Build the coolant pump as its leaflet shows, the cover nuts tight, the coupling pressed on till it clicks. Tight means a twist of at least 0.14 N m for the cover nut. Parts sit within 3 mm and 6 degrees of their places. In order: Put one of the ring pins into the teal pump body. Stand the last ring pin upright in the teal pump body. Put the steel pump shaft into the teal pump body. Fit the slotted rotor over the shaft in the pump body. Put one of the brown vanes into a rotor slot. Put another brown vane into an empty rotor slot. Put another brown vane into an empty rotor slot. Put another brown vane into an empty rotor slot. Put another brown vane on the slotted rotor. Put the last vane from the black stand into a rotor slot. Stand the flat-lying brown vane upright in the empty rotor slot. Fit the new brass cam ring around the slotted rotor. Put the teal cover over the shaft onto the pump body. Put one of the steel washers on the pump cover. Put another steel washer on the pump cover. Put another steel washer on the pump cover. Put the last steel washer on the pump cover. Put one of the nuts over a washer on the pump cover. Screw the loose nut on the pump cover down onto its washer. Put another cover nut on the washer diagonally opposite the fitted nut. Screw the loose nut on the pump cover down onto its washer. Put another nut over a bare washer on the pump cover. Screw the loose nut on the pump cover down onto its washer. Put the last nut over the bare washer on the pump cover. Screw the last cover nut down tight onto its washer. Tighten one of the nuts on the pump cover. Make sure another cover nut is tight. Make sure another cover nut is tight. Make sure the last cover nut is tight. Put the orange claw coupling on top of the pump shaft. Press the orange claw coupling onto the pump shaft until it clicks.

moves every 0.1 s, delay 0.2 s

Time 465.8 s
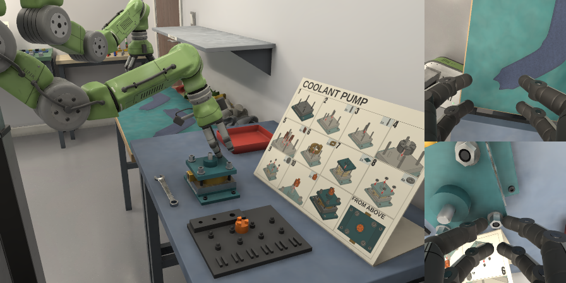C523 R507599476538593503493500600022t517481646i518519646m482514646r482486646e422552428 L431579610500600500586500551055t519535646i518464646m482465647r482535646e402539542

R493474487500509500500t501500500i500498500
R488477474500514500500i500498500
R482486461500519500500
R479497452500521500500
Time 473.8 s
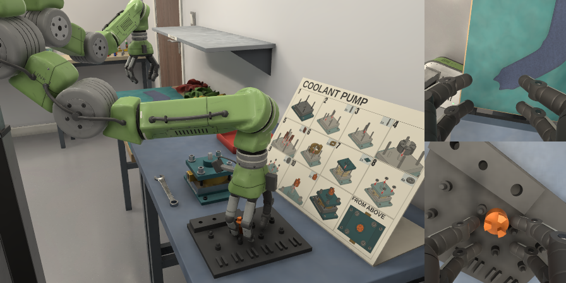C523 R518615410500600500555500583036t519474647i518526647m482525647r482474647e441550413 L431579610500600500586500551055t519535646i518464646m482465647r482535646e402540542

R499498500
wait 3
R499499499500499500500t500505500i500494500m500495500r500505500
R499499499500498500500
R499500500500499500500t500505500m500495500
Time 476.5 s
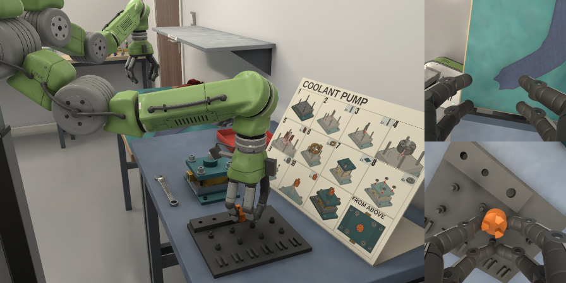C523 R517606414500600500547500588022t519481647i518519646m482507642r482493642e439548415 L431579610500600500586500551055t519535646i518464646m482465647r482535646e402540542

R483480555498474501500
R482479558498473501500
R481478559498472500500
R482478558498472500500
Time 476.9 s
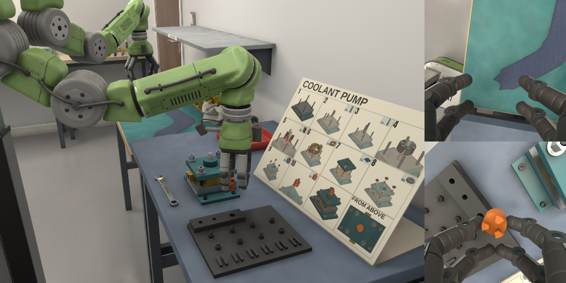C523 R510598436500600496514504599022t519481647i518519646m482507642r482492643e436547422 L431579610500600500586500551055t519535646i518464646m482465647r482535646e402540542

R483480554499473500500
R484483549499476500500
R487493537499482500500
R492502524500488500500
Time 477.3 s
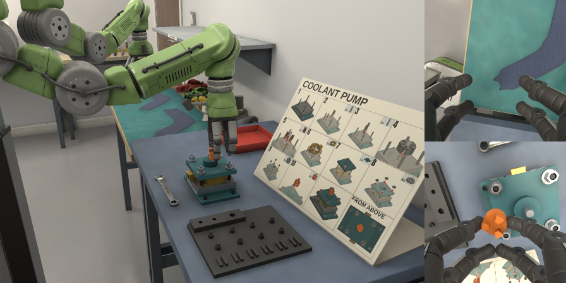C523 R504589459503600494476507597022t519481647i518519646m482507642r482492643e434543429 L431579610500600500586500551055t519535646i518464646m482465647r482535646e402540542

R496505511501493501500
hold
R499500499
hold
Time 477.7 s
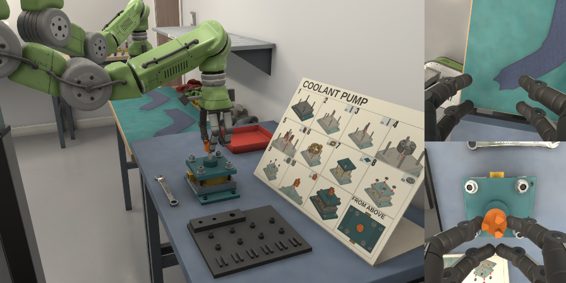C523 R502590466503600494464507593022t519481647i518519646m482507642r482492643e434543432 L431579610500600500586500551055t519535646i518464646m482465647r482535646e402540542

hold
R499501499500500499500
R499503499
R499504499
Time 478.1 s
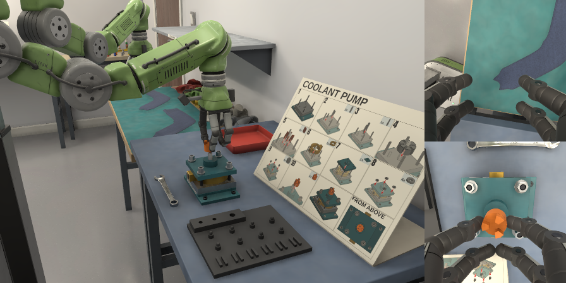C523 R502590466504600494464507593022t519481647i518519646m482507642r482492643e434543432 L431579610500600500586500551055t519535646i518464646m482465647r482535646e402540542

R499504498
R499504498
R499504498
hold
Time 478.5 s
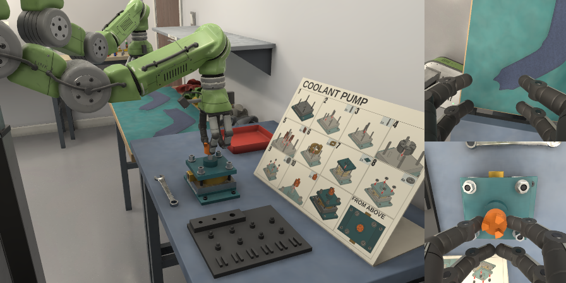C523 R502593466504600494464507593022t519481647i518519646m482507642r482492643e433544432 L431579610500600500586500551055t519535646i518464646m482465647r482535646e402540542

hold
hold
R499500499t500504498i500494498
R499501499t500501500i500499500
Rt500499500i500501500m500501500r500499500
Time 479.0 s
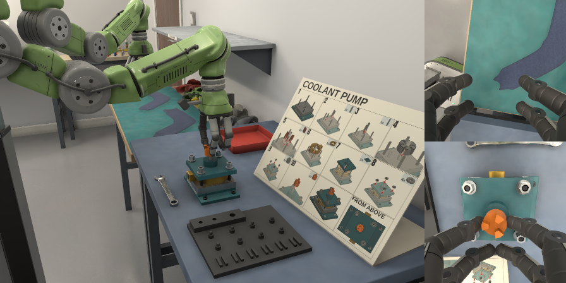C523 R502593465504600494464507593023t519481647i518519646m482507642r482492643e433544432 L431579610500600500586500551055t519535646i518464646m482465647r482535646e402540542

Rt500499500i500502500m500502500r500498500
Rt500498500i500502500m500503500r500497500
Rt500497500i500503500m500504500r500496500
R500500499502500501500t500494500i500505500m500512502r500489502
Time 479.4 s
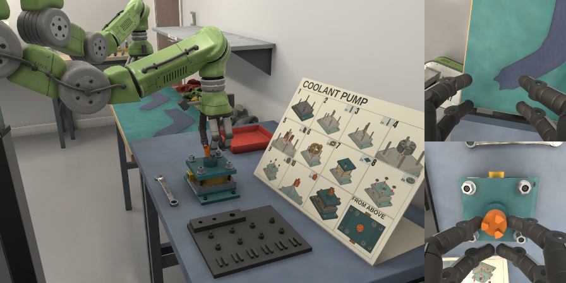C523 R502593465504600494464507593027t519479647i518521647m482509642r482491643e433545432 L431579610500600500586500551055t519535646i518464646m482465647r482535646e402540542

R500500499504500502500m500513503r500487503
R500500498505500502500t500498500m500512503r500488503
R500500498504500502500m500508502
R499500498503500501500r500496502
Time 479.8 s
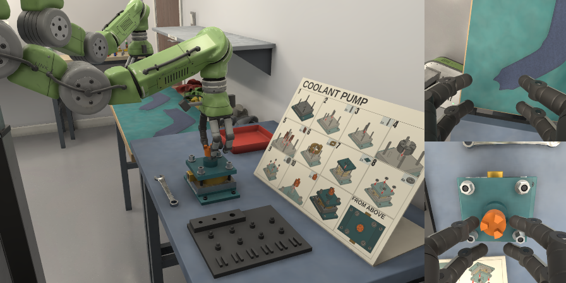C523 R502594466502600498464502593036t519473647i518526647m482521645r482479645e434545431 L431579610500600500586500551055t519535646i518464646m482465647r482535646e402540542

Rr500498501
Rm500501501
Rm500501501r500499500
Rt500504500i500497500m500498501r500503500
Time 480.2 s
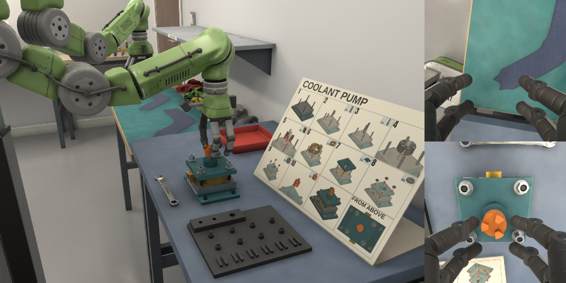C523 R502594466501600501464500593036t519474647i518526647m482526647r482475647e434545430 L431579610500600500586500551055t519535646i518464646m482465647r482535646e402540542

Rt500506500i500495500m500495500r500505500
Ri500495500
Rt500506500i500495500m500494500r500505500
Rt500506500i500495500m500495500r500505500
Rt500501500i500495500m500495500r500505500
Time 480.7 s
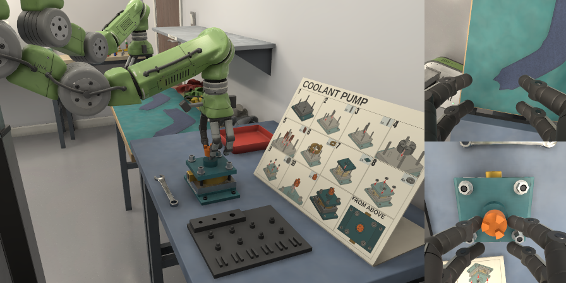C523 R502594465501600501464500593025t519480647i518521647m482521647r482479647e434545430 L431579610500600500586500551055t519535646i518464646m482465647r482535646e402540542

Ri500499500m500495500r500505500
Rm500495500r500505500
Rm500495500r500505500
Rm500495500r500505500
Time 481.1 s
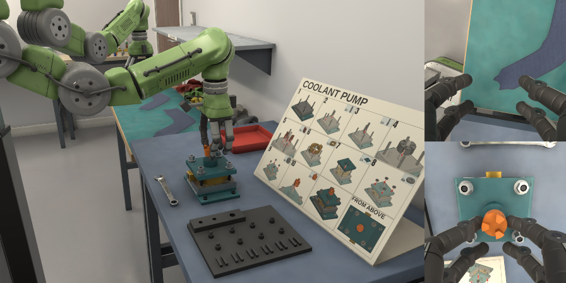C523 R502594466501600501464500593024t519480647i518520647m482515647r482485647e434545430 L431579610500600500586500551055t519535646i518464646m482465647r482535646e402540542

Rm500495500r500505500
R499500499500500501500m500494500r500505500
R500500499499500503500m500494500r500505500
R500500499498500504500t500502499i500498499m500497499
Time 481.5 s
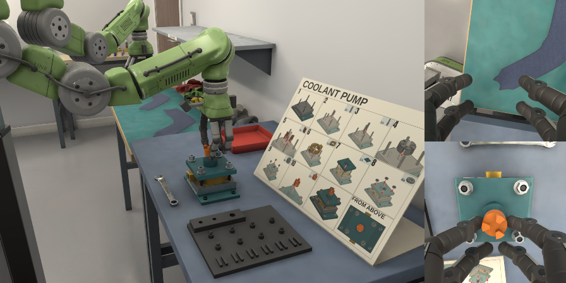C523 R502594466500600501464500593024t519480647i518520647m482510647r482491647e434545430 L431579610500600500586500551055t519535646i518464646m482465647r482535646e402540542

R500500499498500505500t500514495i500482493m500485492r500516492
R500501499499500505500t500525488i500466483m500471480r500530480
R500502499499500504500t500532482i500457473m500462470r500538469
R499503499t500531483i500458474m500463472r500537471
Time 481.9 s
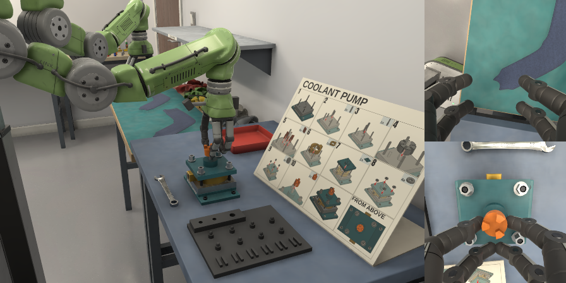C523 R502594466493600498464499593020t519482646i518518646m482505645r482495646e438543432 L431579610500600500586500551055t519535646i518464646m482465647r482535646e402540542

R499504499500500500500
R499504499
R498505499
R499506499
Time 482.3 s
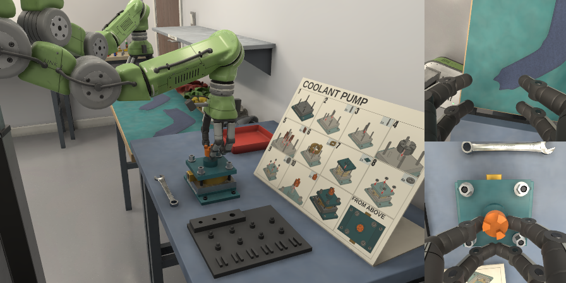C523 R502596466492600497464499593019t519483646i518518646m482505645r482496645e439542432 L431579610500600500586500551055t519535646i518464646m482465647r482535646e402540542

R499507499
R498508499
hold
hold
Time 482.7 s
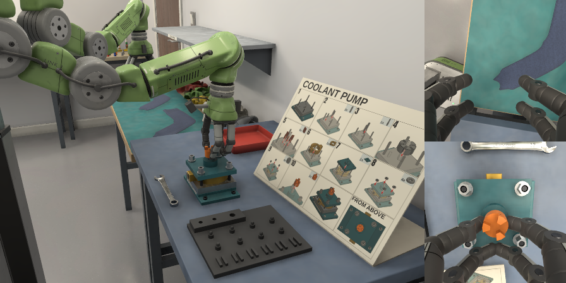C523 R502597466492600497464499593019t519483646i518518646m482505645r482496645e439543432 L431579610500600500586500551055t519535646i518464646m482465647r482535646e402540542

hold
R498502499e498498499 Le500501500
R498500499
R498498499
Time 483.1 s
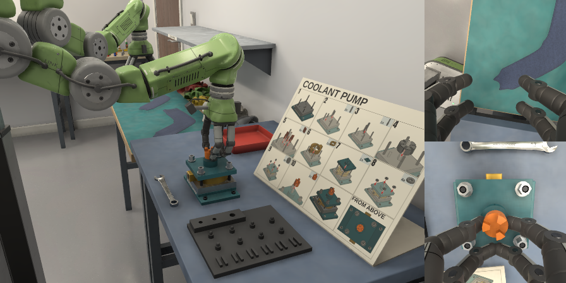C523 R502597465492600497464499593019t519483646i518518646m482505645r482496645e439543432 L431579610500600500586500551055t519535646i518464646m482465647r482535646e402540542

R499497499
R499496499
R498495499
hold
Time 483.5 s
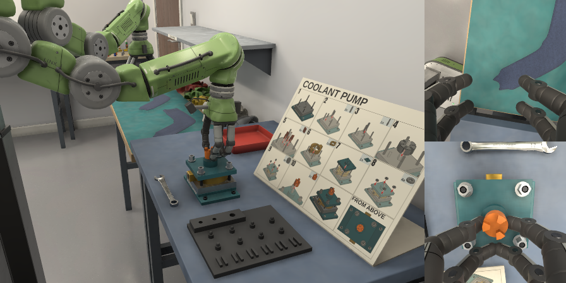C523 R502597465492600498464499593019t519483646i518518646m482505645r482496645e438542432 L431579610500600500586500551055t519535646i518464646m482465647r482535646e402540542

hold
R499496499
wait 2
R499498500500499500500
R499500500500498500500
R498501500500497500500
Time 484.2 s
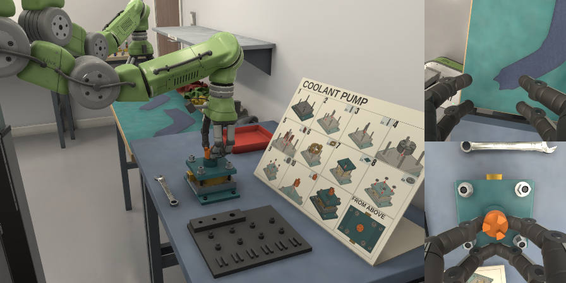C523 R502597465492600498464499593019t519483646i518518646m482505645r482496645e438542432 L431579610500600500586500551055t519535646i518464646m482465647r482535646e402540542

R498501499500497500500
R498502499
R499502499t499529485
hold
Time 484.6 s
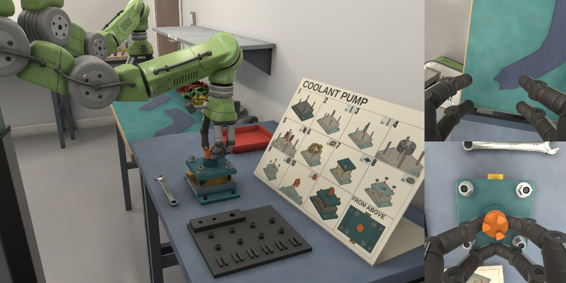C523 R502597466493600497460500592019t519483646i518518646m482505645r482496645e438542432 L431579610500600500586500551055t519535646i518464646m482465647r482535646e402540542

hold
R499501499t500515494i500476490m500480489r500520489
R499500499t501500500i500499500m500499500r500501500
Rt501499500i500501500m500501500r500499500
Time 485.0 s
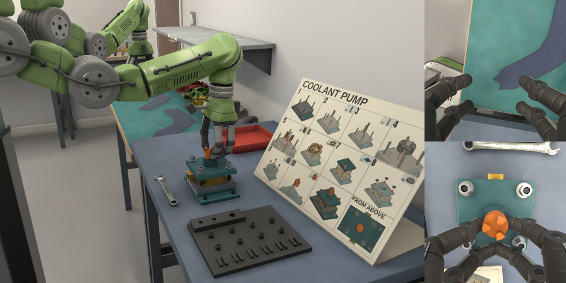C523 R502597466492600497460500592020t518483646i518518646m482505645r482495645e438542432 L431579610500600500586500551055t519535646i518464646m482465647r482535646e402540542

Rt500499500i500502500m500501500r500499500
Rt500499499i500502500m500501499r500499499
Rt500498500i500502500m500502500r500498500
Rt500491500i500508500m500513500r500487500
R499497499t500485500i500513500m500522501r500478501
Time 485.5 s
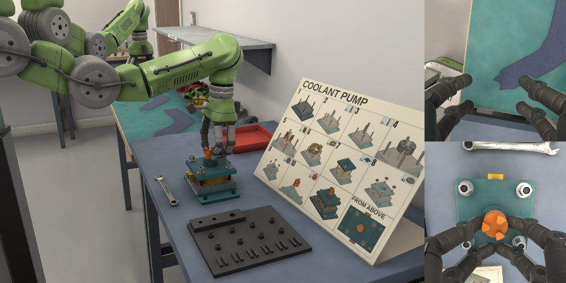C523 R502597466492600497460500592026t519480646i518521646m482508645r482492645e438542432 L431579610500600500586500551055t519535646i518464646m482465647r482535646e402540542

R499490499t500482500i500517500m500526501r500474501
R498481498i500513500m500521501r500479500
R491473494501503499500t500494500i500507500
R482468490501506498500t500500501i500502500r500494500
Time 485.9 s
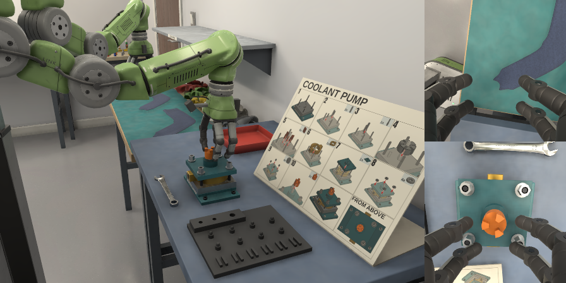C523 R502593466492600497461500592059t519462646i518536646m482532646r482468647e438541432 L431579610500600500586500551055t519535646i518464646m482465647r482535646e402540542

R468469483501509498500
R458472478501510497500
R455476476500511497500
R458480478500510498500
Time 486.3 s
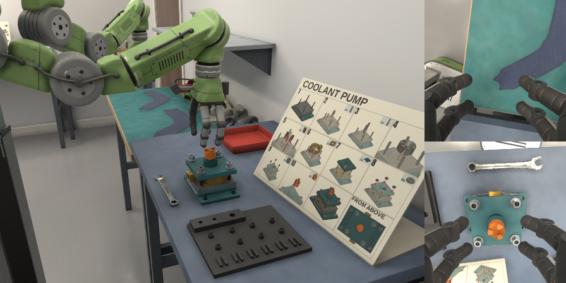C523 R490581460497600500471499596061t519462647i518538646m482537647r482462647e426540426 L431579610500600500586500551055t519535646i518464646m482465647r482535646e402540542

R466486482500508499500
R475491486500506500500
R486496492
hold
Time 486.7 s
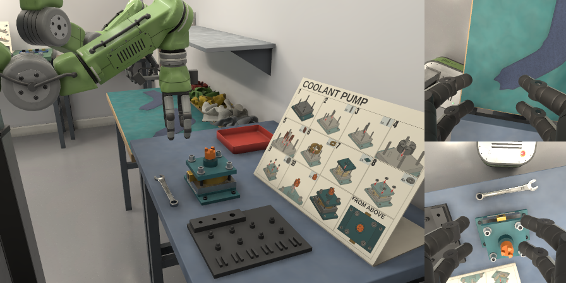C523 R476574453501600501482499598061t519462647i518538646m482537647r482462647e412539419 L431579610500600500586500551055t519535646i518464646m482465647r482535646e402540542

hold
hold
hold
R498499499500500499500
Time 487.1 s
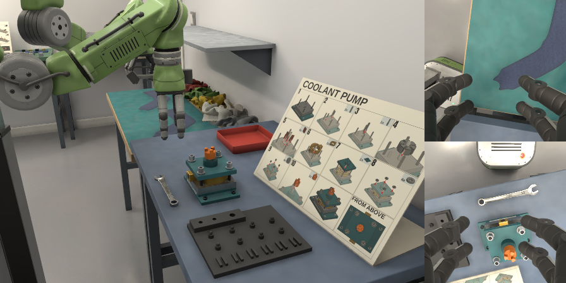C523 R475574452500600501483499599061t519462647i518538646m482537647r482462647e411538418 L431579610500600500586500551055t519535646i518464646m482465647r482535646e402540542

hold
hold
hold
hold
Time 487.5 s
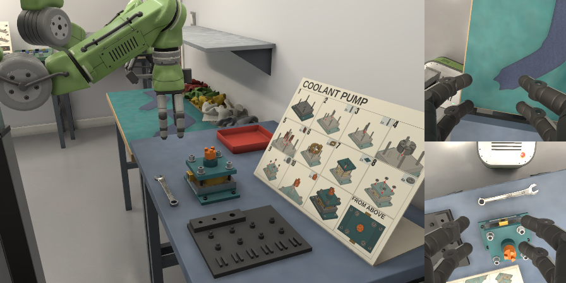C523 R475574452500600500483500599061t519462647i518538646m482537647r482462647e411538418 L431579610500600500586500551055t519535646i518464646m482465647r482535646e402540542

hold
hold
hold
hold
